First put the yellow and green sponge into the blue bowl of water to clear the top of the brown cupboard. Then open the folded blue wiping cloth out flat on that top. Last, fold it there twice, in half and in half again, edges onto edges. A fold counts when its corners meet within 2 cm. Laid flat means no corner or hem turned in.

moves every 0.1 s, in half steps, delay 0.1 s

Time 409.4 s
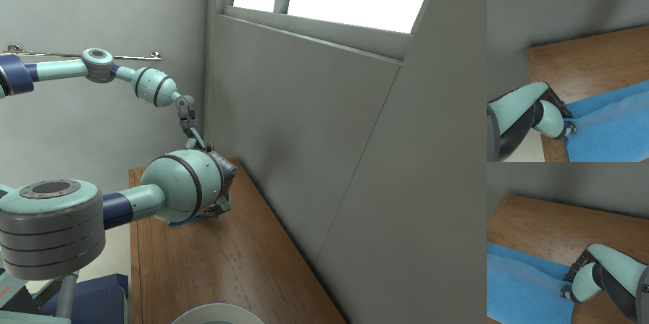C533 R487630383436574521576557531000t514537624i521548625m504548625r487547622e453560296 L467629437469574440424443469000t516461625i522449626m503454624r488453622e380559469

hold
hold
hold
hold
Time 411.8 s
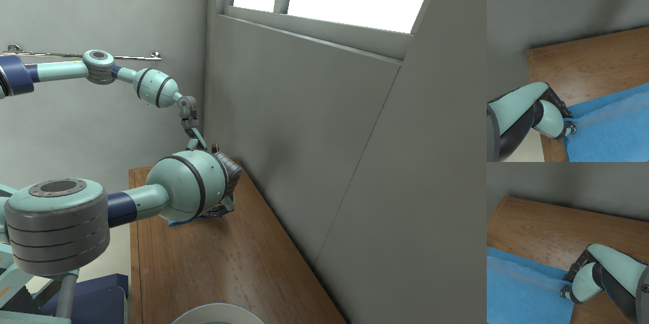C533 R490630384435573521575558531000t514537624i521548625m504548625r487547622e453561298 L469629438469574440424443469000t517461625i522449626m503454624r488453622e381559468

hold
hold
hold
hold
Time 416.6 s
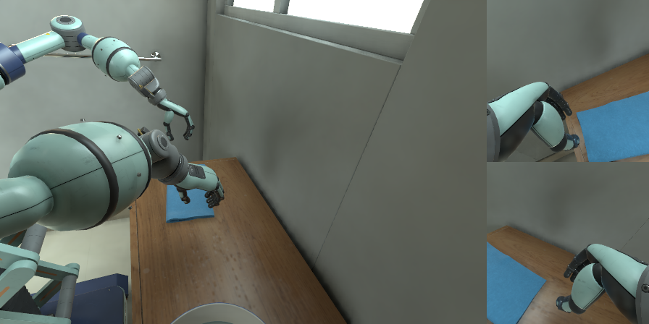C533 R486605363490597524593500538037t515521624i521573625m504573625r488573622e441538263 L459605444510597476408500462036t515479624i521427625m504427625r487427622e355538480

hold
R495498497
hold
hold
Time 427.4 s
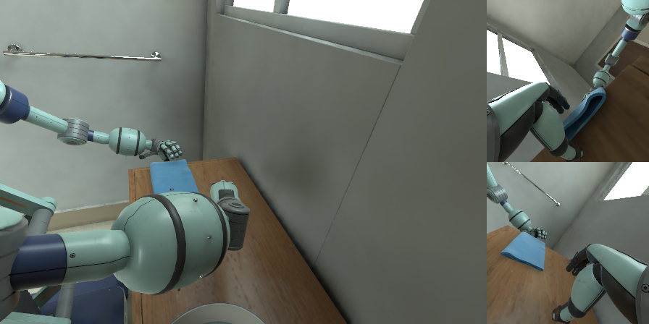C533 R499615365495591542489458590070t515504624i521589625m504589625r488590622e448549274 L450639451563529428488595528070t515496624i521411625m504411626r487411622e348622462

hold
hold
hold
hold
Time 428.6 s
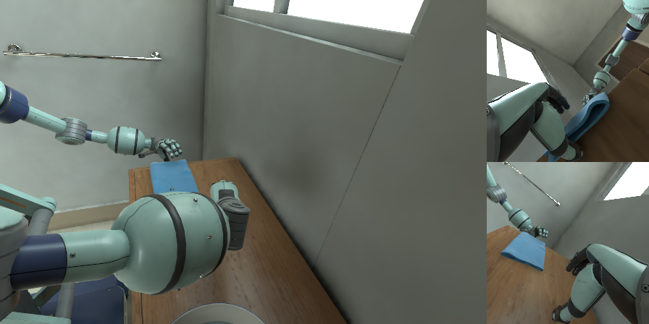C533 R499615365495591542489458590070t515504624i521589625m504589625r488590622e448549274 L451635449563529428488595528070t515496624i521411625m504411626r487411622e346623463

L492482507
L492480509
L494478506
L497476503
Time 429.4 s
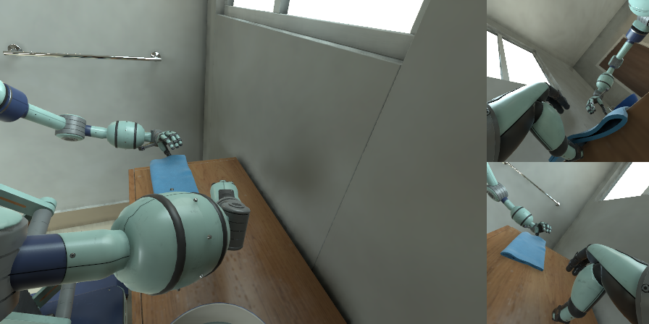C533 R499615365495591542489458590070t515504624i521589625m504589625r488590622e448549274 L451627451563529428488595528070t515496624i521411625m504411626r487411622e345620466

L514486498
L509490495
L498492488
L488494483
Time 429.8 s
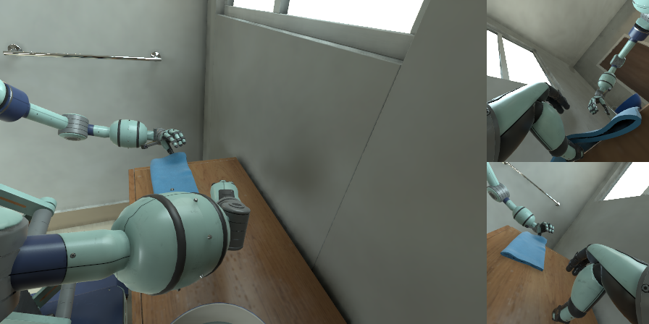C533 R499615365495591542489458590070t515504624i521589625m504589625r488590622e448549274 L454625451563529428488595528070t515496624i521411625m504411626r487411622e347619466

L482496485
L481498487
L487498492
L492498496
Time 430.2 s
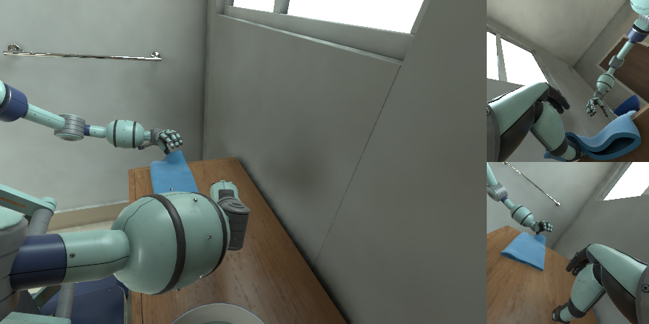C533 R499615365495591542489458590070t515504624i521589625m504589625r488590622e448549274 L451625448563529428488595528070t515496624i521411625m504411626r487411622e344620466

hold
hold
hold
hold
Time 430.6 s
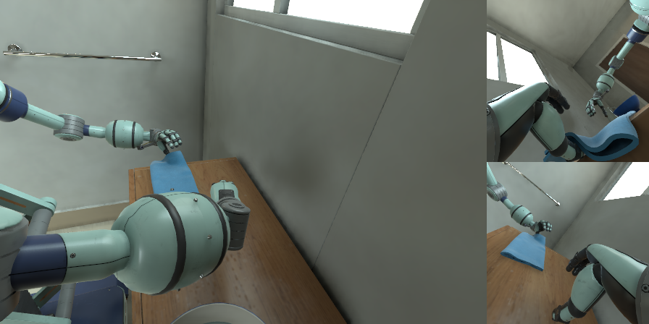C533 R499615365495591542489458590070t515504624i521589625m504589625r488590622e448549274 L451625448563529428488595528070t515496624i521411625m504411626r487411622e343621466

hold
hold
hold
hold
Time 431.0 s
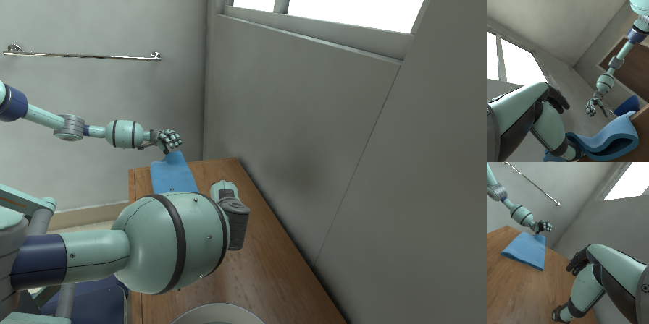C533 R499615365495591542489458590070t515504624i521589625m504589625r488590622e448549274 L451625448563529428488595528070t515496624i521411625m504411626r487411622e343621466

hold
hold
hold
hold
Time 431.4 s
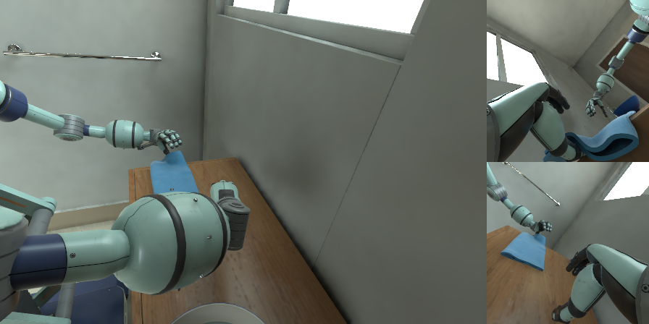C533 R499615365495591542489458590070t515504624i521589625m504589625r488590622e448549274 L451625448563529428488595528070t515496624i521411625m504411626r487411622e343621466

hold
hold
hold
hold
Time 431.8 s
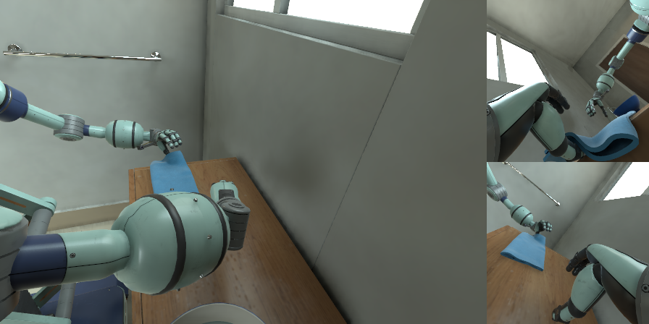C533 R499615365495591542489458590070t515504624i521589625m504589625r488590622e448549274 L451625448563529428488595528070t515496624i521411625m504411626r487411622e343621466

hold
Lt500499500i500501500
L497500499t500495500i500505500m500504500r500503500
L496502501t500494500i500506500m500505500r500504500
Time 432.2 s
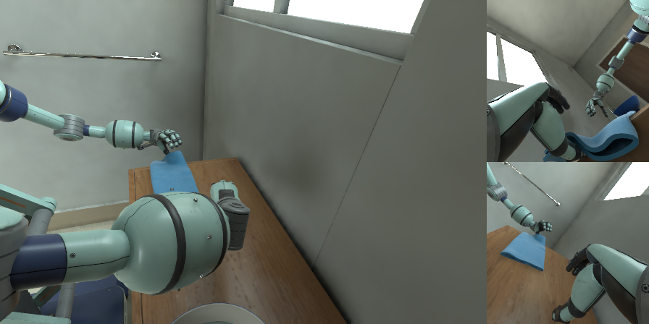C533 R499615365495591542489458590070t515504624i521589625m504589625r488590622e448549274 L451625448563529428488595528069t515495624i521411625m504411626r487411622e343621466

L496502501t500494500i500506500m500505500r500504500
L496502499t500495500i500505500m500505500r500505500
L496504499t500495500i500505500m500505500r500505500
L496504499t500496500i500505500m500505500r500505500
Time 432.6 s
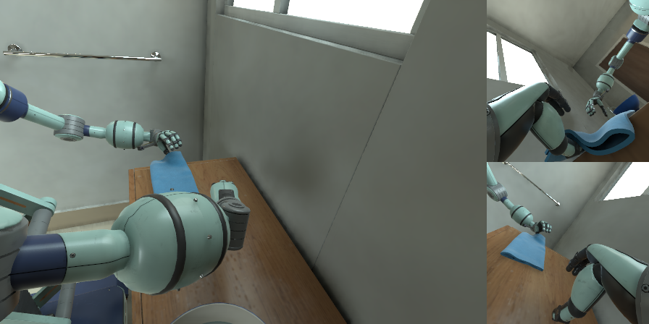C533 R499615365495591542489458590070t515504624i521589625m504589625r488590622e448549274 L451626448563529428488595528055t515488624i521419625m504418626r487416622e343621466

L496504499t500496500i500505500m500505500r500505500
L496502501t500496500i500505500m500505500r500505500
L496504501t500496500i500505500m500506500r500505500
L496502499t500496500i500505500m500506500r500506500
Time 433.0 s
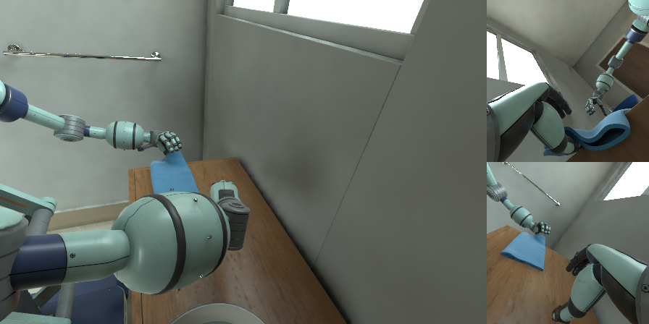C533 R499615365495591542489458590070t515504624i521589625m504589625r488590622e448549274 L451627449563529428488595528044t515484624i521425625m504424626r487423622e343621466

L496504499t500496500i500505500m500506500r500506500
L494504502t500496500i500505500m500506500r500506500
Lt500496500i500505500m500506500r500506500
L496502499t500496500i500505500m500506500r500506500
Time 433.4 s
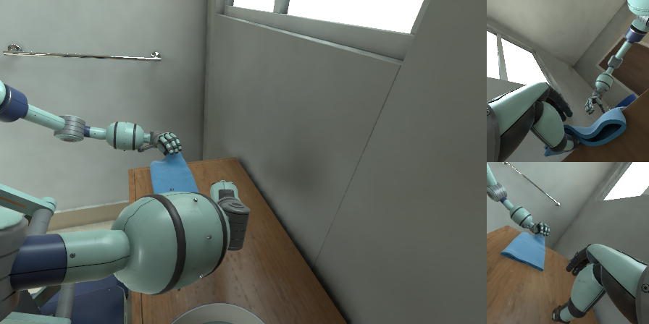C533 R499615365495591542489458590070t515504624i521589625m504589625r488590622e448549274 L450628449563529428488595528032t515479624i521431625m504432626r487430622e344621465

L496504499t500496500i500505500m500506500r500506500
L496504501t500496500i500505500m500506500r500506500
L496502501t500496500i500505500m500506500r500506500
L496502499t500495500i500505500m500506500r500506500
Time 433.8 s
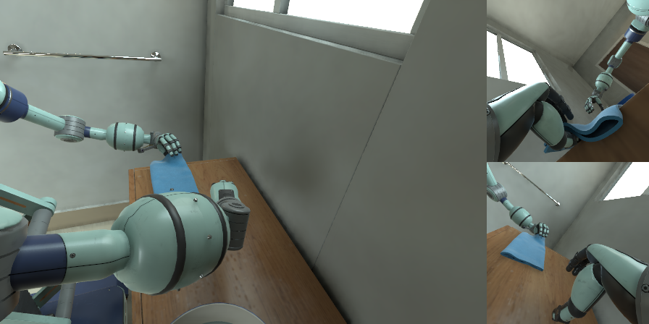C533 R499615365495591542489458590070t515504624i521589625m504589625r488590622e448549274 L450629449563529428488595528021t515475624i521438625m504439626r487438622e344621465

L496504499t500495500i500505500m500506499r500506500
L496504499t500495500i500505500m500506499r500506499
L496502501t500495500i500505500m500506500r500506499
L496502501t500495500i500505500r500506500
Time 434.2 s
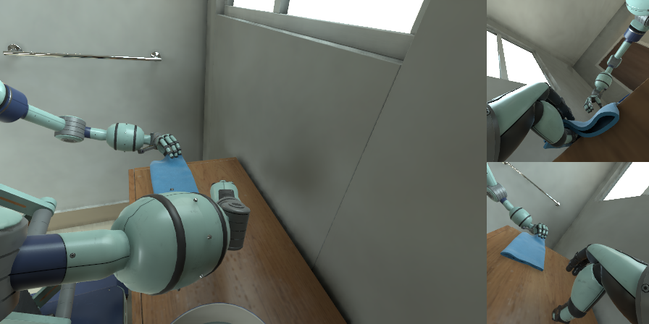C533 R499615365495591542489458590070t515504624i521589625m504589625r488590622e448549274 L450631450563529428488595528009t515469624i521444626m504447625r487445622e344622465

L496502499t500495500i500506500m500505500r500505500
L495502497t500494499i500506499m500505499r500505500
L496502499t500492499i500507498
L496500499t500494499i500504499m500502499
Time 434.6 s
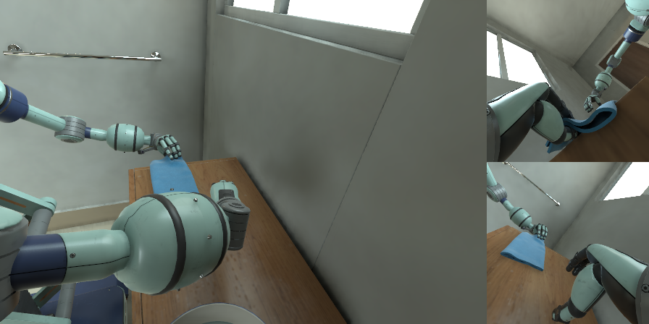C533 R499615365495591542489458590070t515504624i521589625m504589625r488590622e448549274 L450632450563529428488595528003t515468625i521448626m504450626r487452622e345622465

Lt501488497i499506498m501504498
R499498498 L497496497503500501500t501485496i499509497m501506497
R510496491 L499482490508500504500t501489497i499507498m500505498
R519492481e514534525 L503466484514500506500
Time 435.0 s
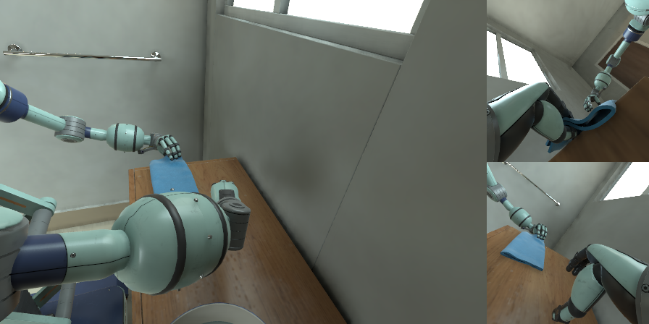C533 R499615365495591542489458590070t515504624i521589625m504589625r488590622e448549274 L450631450563530428488595529002t515467625i521449626m504449627r487453622e345622465

R527490474e512542524 L508456479521500508500t501488497e507478517
R531492471e513540527 L510450472524500509500i499506498m501505498
R529492474e514532536 L509454470526498510500
R526492475 L509460470531498511500t501486496m501506497
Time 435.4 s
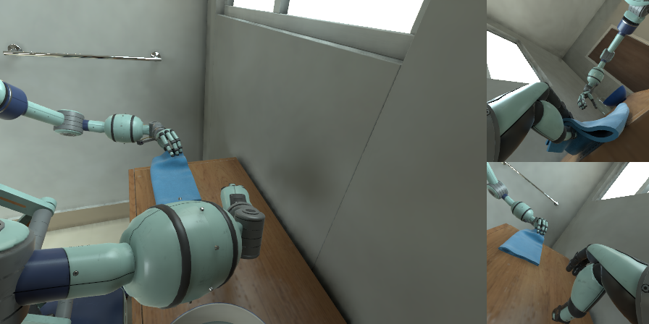C533 R506614360495591542489457590070t515504624i521589625m504589625r488590622e449553273 L452623445560545434482588543002t515468626i521450625m504450627r487453622e341617470

R524492477 L512466465533500510500i500507498
R520492479 L514464460533500512500t501484495i500508497
R510496486 L514468460534500514500t501482495m501506497
L514470460536500514500t501481494i498509496
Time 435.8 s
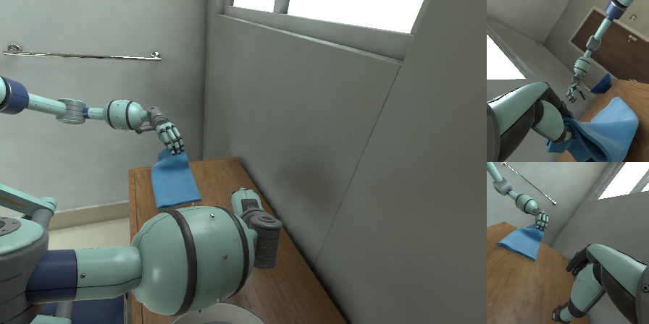C533 R512613355495591542489458590070t515504624i521589625m504589625r488590622e450556276 L455617438555565447474573563002t515467626i522450625m504451626r487453622e342608476

L512476460536500514500t501479494i498510496m501507497
L512480460536500514500
L513484462534500514500
L514486460534500514500t501480493
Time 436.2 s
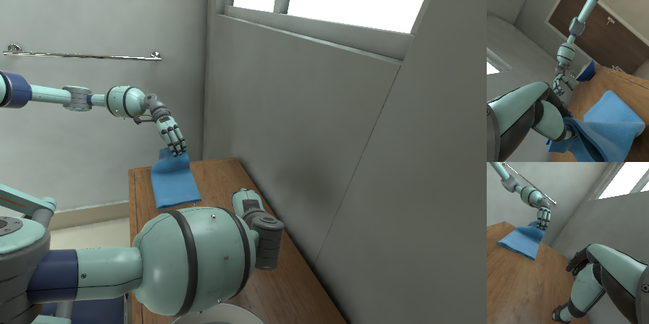C533 R512613355495591542489458590070t515504624i521589625m504589625r488590622e450556276 L459613430547582467468551580001t515467626i522450625m504451627r487453622e348596481

L514490460534500514500t501479493i498511496
L514492460535500512500
L514496460536500514500
L514500458536500514500
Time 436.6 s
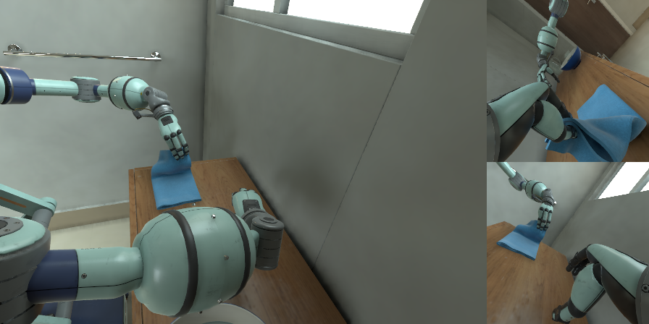C533 R512613355495591542489458590070t515504624i521589625m504589625r488590622e450556276 L462613423538592489464526590001t515468626i520452625m505451626r487453622e358585480

L514504458536500514500
L514506458534500514500
L514508460534500514500
L513510462536500514500
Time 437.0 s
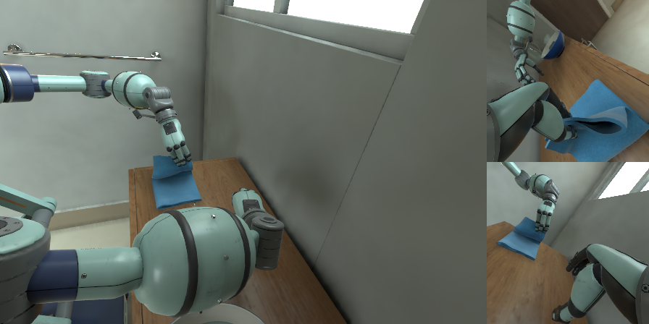C533 R512613355495591542489458590070t515504624i521589625m504589625r488590622e450556276 L465614415528595513462498593001t515468626i520452625m505452626r487453622e372577475

L512514465535500512500
L512516465533500512500
L512518465533500512500
L511518469531500513500
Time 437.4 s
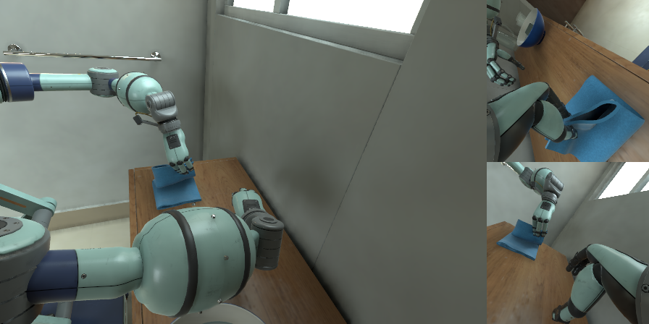C533 R512613355495591542489458590070t515504624i521589625m504589625r488590622e450556276 L468618409519591537464471589001t515468626i520453625m505452626r487453622e385570464

L507518477526500510500
L505514482521500508500
L501516485517500507500
L501516485516500505500
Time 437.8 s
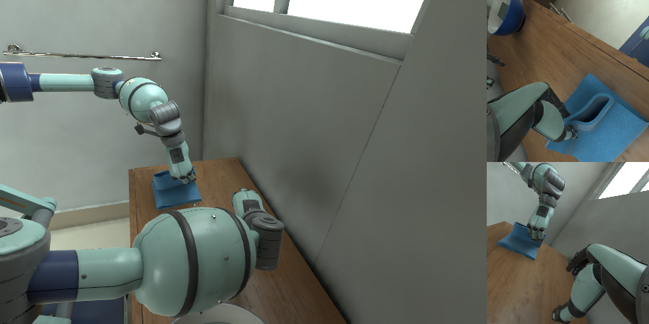C533 R512613355495591542489458590070t515504624i521589625m504589625r488590622e450556276 L470621405512584553467453582001t516468626i520453625m505452626r487453622e395567453

L502516487516500505500
L502512487514500506500
L499506492
hold
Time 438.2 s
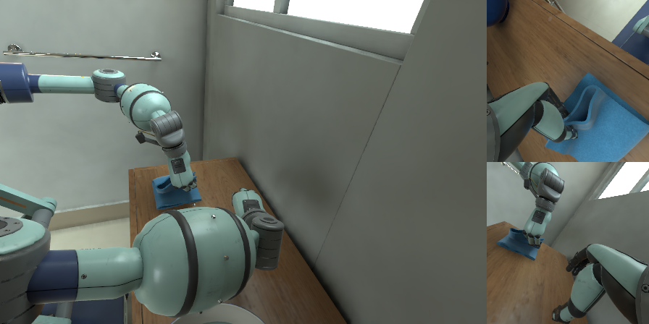C533 R512613355495591542489458590070t515504624i521589625m504589625r488590622e450556276 L471625402508578562469443576001t516468626i520453625m505452626r487453622e399567446

hold
hold
hold
hold
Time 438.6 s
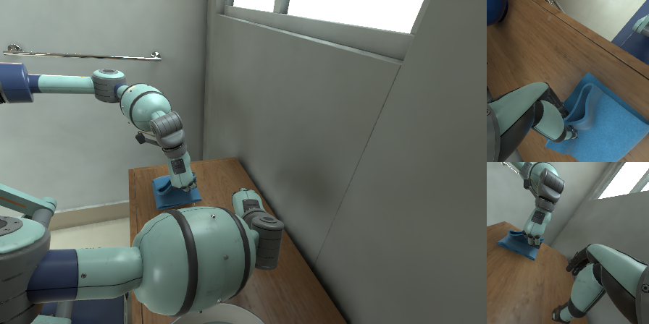C533 R512613355495591542489458590070t515504624i521589625m504589625r488590622e450556276 L471624402508578562469443576001t516468626i520453625m505452626r487453622e399567445

hold
L499500496
L501502491
L505504488
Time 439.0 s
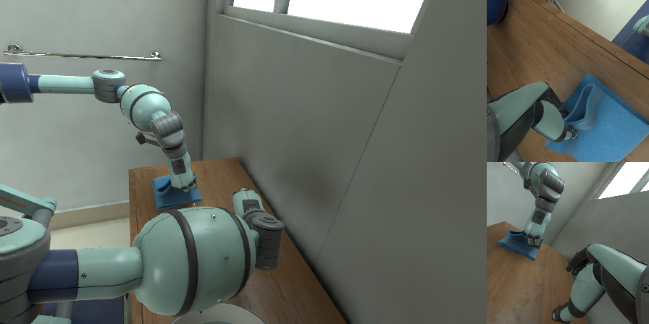C533 R512613355495591542489458590070t515504624i521589625m504589625r488590622e450556276 L471625402508578562469443576001t516468626i520453625m505452626r487453622e400567445

L505504490
L503504491
L503502491
hold
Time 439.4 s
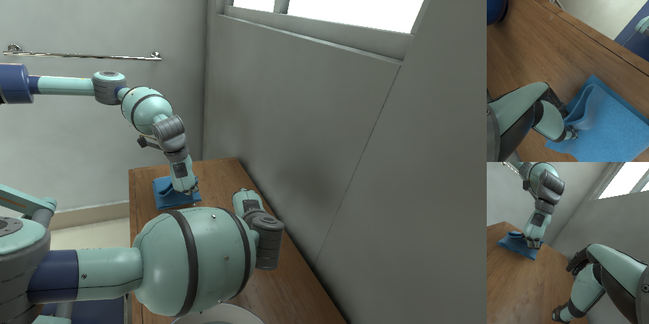C533 R512613355495591542489458590070t515504624i521589625m504589625r488590622e450556276 L472626400508578562469443576001t516468626i520453625m505452626r487453622e401568443

hold
hold
hold
hold
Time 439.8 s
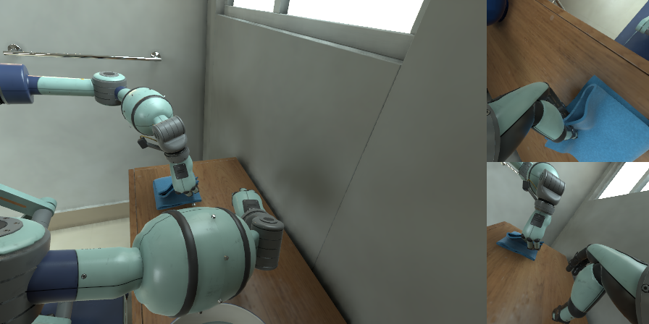C533 R512613355495591542489458590070t515504624i521589625m504589625r488590622e450556276 L473626399508578562469443576001t516468626i520453625m505452626r487453622e401568442

hold
L496498501
hold
hold
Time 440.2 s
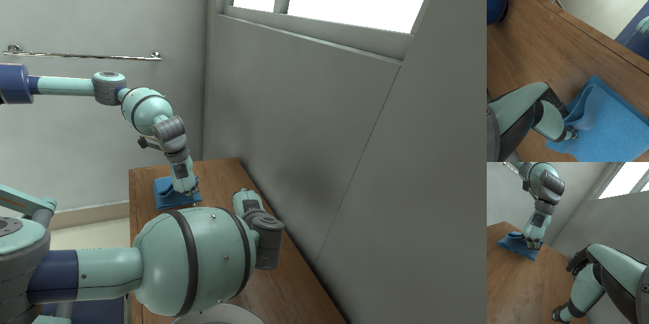C533 R512613355495591542489458590070t515504624i521589625m504589625r488590622e450556276 L473626400508578562469443576001t516468626i520453625m505452626r487453622e401568442

hold
hold
hold
L498498494
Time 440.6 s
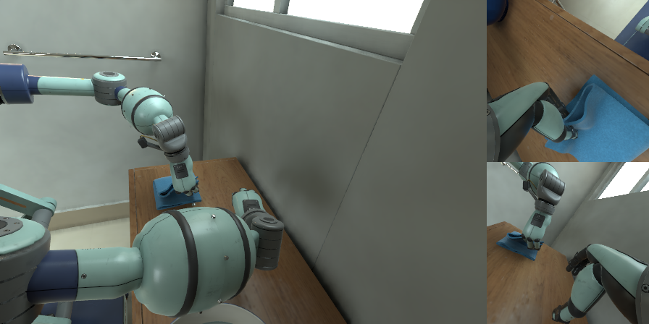C533 R512613355495591542489458590070t515504624i521589625m504589625r488590622e450556276 L473626400508578562469443576001t516468626i520453625m505452626r487453622e401568442

L499498492
L499498492
L500498494
hold
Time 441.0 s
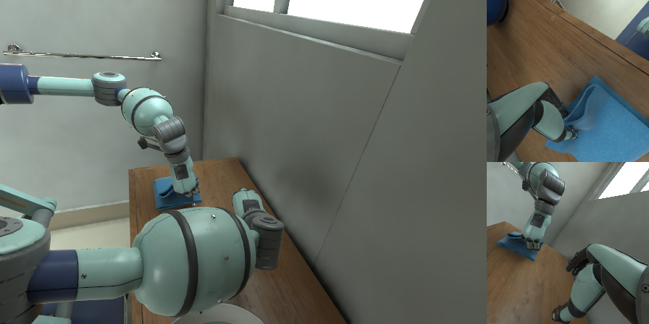C533 R512613355495591542489458590070t515504624i521589625m504589625r488590622e450556276 L473626398508578562469443576001t516468626i520453625m505452626r487453622e402568441

hold
L497498499
hold
Lt501478493i500508497
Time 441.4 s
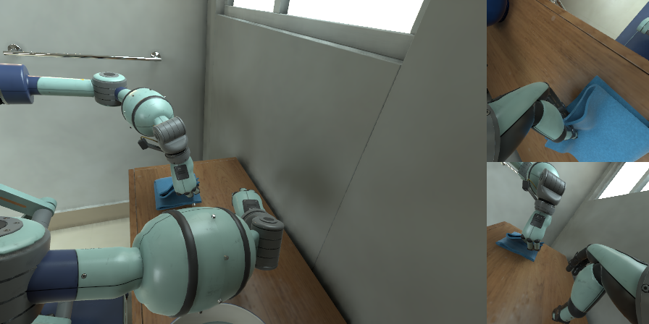C533 R512613355495591542489458590070t515504624i521589625m504589625r488590622e450556276 L474626398508578562469443576001t516468626i520453625m505452626r487453622e402568440

Lt500486495i501501499m499498498r500494501
Lt500499498i501484503m499484501r499486501
Lt499509499i500478502m500480501r500478500
Lt500512499i500476500m501485500r500484500
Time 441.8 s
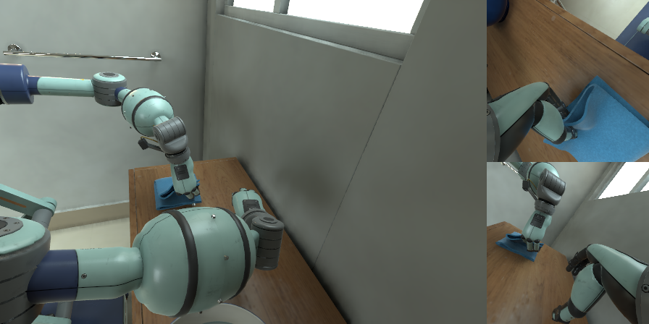C533 R512613355495591542489458590070t515504624i521589625m504589625r488590622e450556276 L474626398508578562469443576008t515467625i521446627m504443626r487444622e402568440

Li499489497m500489498r501491499
Lt500504500i500493498m500494499r501494500
Lt500501500i500498500
Lr500497500
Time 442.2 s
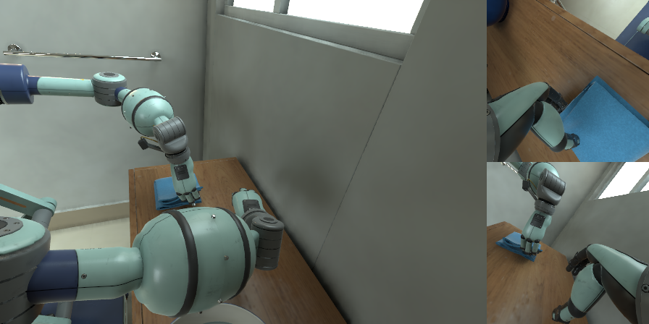C533 R512613355495591542489458590070t515504624i521589625m504589625r488590622e450556276 L474626398508578562469443576035t515479625i521429625m504428625r488429622e402568440

hold
hold
hold
hold
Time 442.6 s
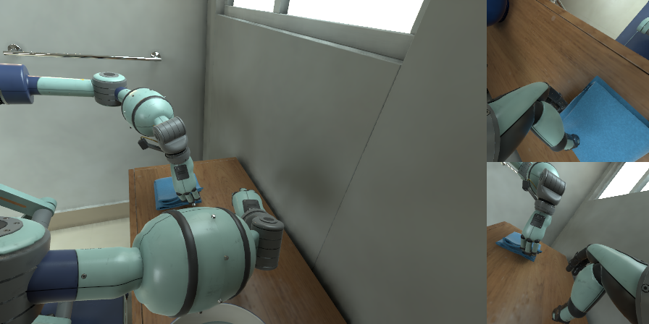C533 R512613355495591542489458590070t515504624i521589625m504589625r488590622e450556276 L474626398508578562469443576036t515479625i521428626m504428625r487427622e402568440

L497496497
L498494494
L499494492
L499496490
